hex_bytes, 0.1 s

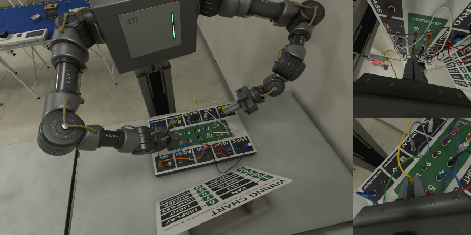R -57 767 439, 32 73 60, 88 0 -47, 11. L 181 666 487, -76 64 -9, 11 0 -99, 2. Base. Camera 831, -5 82 57, 100 6 0

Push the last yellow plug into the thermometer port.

800800800800800800C1C800800800800800800FFF800800800
